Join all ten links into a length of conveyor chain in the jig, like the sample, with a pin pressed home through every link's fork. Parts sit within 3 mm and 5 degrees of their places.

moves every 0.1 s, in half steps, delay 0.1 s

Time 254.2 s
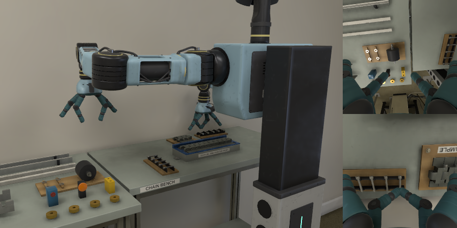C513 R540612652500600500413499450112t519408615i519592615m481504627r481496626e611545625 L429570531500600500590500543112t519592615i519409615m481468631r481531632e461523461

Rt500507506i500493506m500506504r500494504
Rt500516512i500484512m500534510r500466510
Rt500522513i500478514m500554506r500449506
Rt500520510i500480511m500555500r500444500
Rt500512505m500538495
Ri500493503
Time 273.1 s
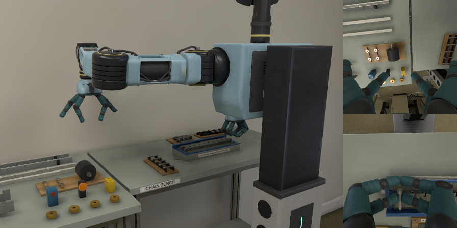C513 R571610597504600494415500448000t519494608i519507608m481509609r481492609e641546621 L429570530500600500590500543112t519592615i519409615m481468631r481531632e461523462

R504540493
R502528501
R501514503
hold
hold
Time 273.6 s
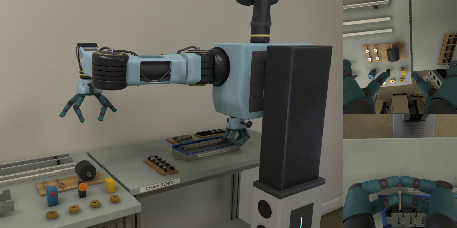C513 R571618594504600493415500448000t519494608i519507608m481509609r481492609e641549620 L429570531500600500590500543112t519592615i519409615m481468631r481531632e461523462

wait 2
R501500498
R500500500
R499500502
R498500504
R497500505
R503500499
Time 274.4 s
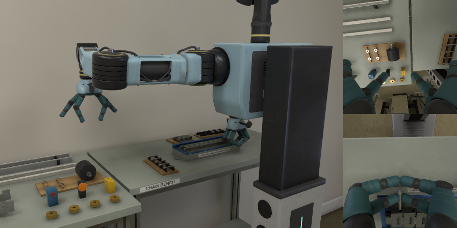C513 R571618594504600493415500448000t519494608i519507608m481508609r481492609e641550620 L429570530500600500590500543112t519592615i519409615m481468631r481531632e461523462

Rm500497498
hold
hold
hold
hold
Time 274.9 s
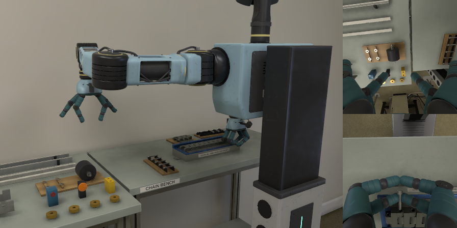C513 R571618594504600494415500448000t519494608i519507608m481508609r481492609e641550620 L429570531500600500590500543112t519592615i519409615m481468631r481531632e461523462

hold
R500500500498498499500
R500498500496498498500
R500496500493498496500
R499496502489500494500
R499496502489500494500
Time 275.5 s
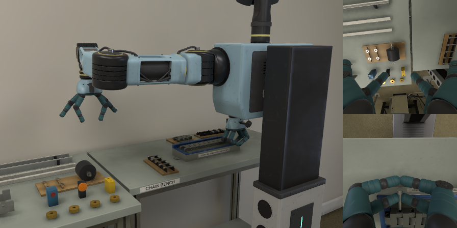C513 R571618594505599491415500447000t519494608i519507608m481508609r481492609e640550620 L429570531500600500590500543112t519592615i519409615m481468631r481531632e461523462

R499498502493500496500
R500500504
R500500504
R499500506
R499500506
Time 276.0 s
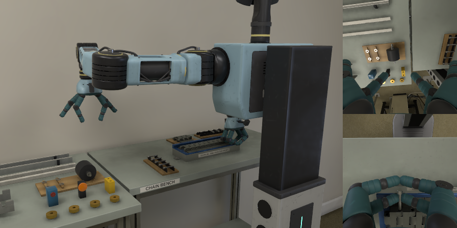C513 R570618595508599487415500447000t519494608i519507608m481508609r481492609e639550621 L429570530500600500590500543112t519592615i519409615m481468631r481531632e461523462

R499500506
R499500506
R497498505
R503500499
hold
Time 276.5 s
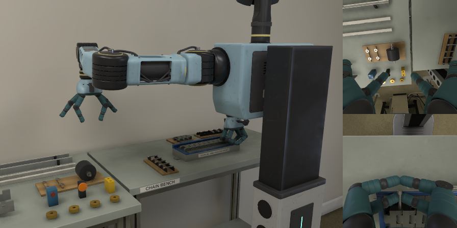C513 R570618596508599487415500447000t519494608i519507608m481508609r481492609e638550621 L429570530500600500590500543112t519592615i519409615m481468631r481531632e461523462

R503500499
hold
hold
hold
hold
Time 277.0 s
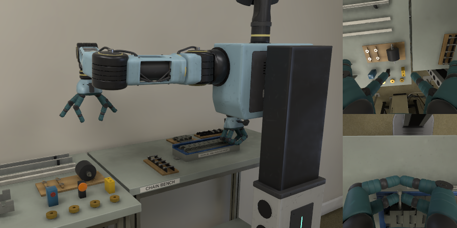C513 R570618596508599487415500447000t519494608i519507608m481508609r481492609e639550621 L429570531500600500590500543112t519592615i519409615m481468631r481531632e461523462

R503498499
hold
R502496501
R502498501
R501498503
R500500504
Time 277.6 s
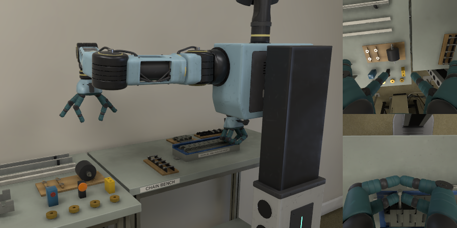C513 R570617596508599487415500447000t519494608i519507608m481508609r481492609e639549621 L429570531500600500590500543112t519592615i519409615m481468631r481531632e461523462

R500500504
R500500504
R498500504500500500500
R497500505
R497500505
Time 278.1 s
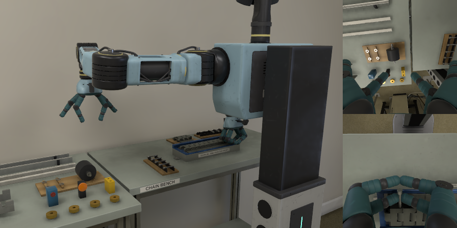C513 R569617597508599487415500447000t519494608i519507608m481508609r481492609e638549621 L429570530500600500590500543112t519592615i519409615m481468631r481531632e461523462

R499500506
R499500506
hold
hold
hold
R502500501i500499499r500503498
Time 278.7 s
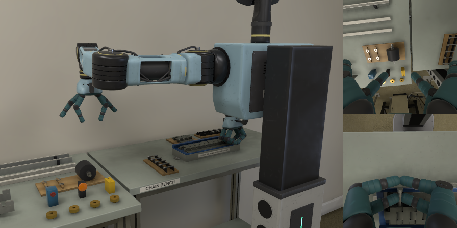C513 R569618597508599487415500447000t519494608i519507608m481508609r481492609e638550621 L429570530500600500590500543112t519592615i519409615m481468631r481531632e461523462

R503500499t500498500i500502500m500500499r500500499
R505500496t500493501i500506501m500504500r500495500
R508500490t500491501i500508501m500507500r500493500
R513502484504500502500r500493501
R517502477509500505500r500496500
R520502472514500508500m500503500
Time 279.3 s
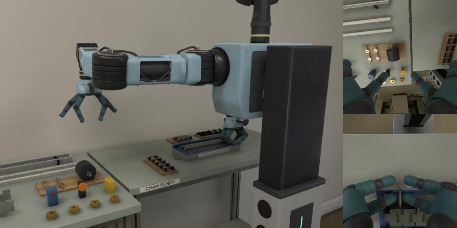C513 R570618596507599488415500447013t519485609i519514609m481514609r481485609e638550621 L429570531500600500590500543112t519592615i519409615m481468631r481531632e461523462

R520502472517500511500
R517502477517500511500m500501500
R511502483513500509500
R508500490m500499500
hold
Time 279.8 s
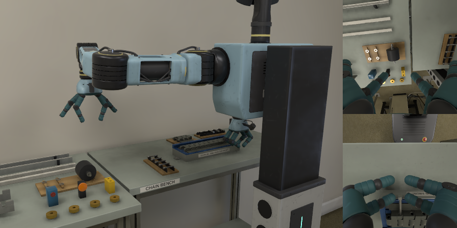C513 R573618591500600499415500447015t519484609i519515609m481516609r481484609e642550619 L429570530500600500590500543112t519592615i519409615m481468631r481531632e461523462

hold
hold
R503500499
R502504501505500503500
R500506504509500505500
R497510505512500507500
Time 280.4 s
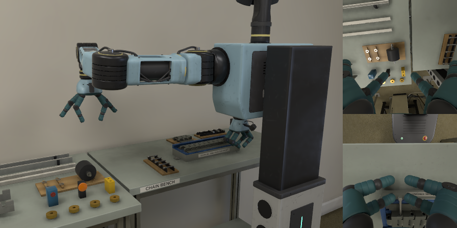C513 R573619591499600501415500447015t519484609i519515609m481515609r481484609e643550619 L429570531500600500590500543112t519592615i519409615m481468631r481531632e461523462

R497510505513500509500
R496510507513502509500
R498508508513502509500
R499506506512500507500
R501502503507500504500
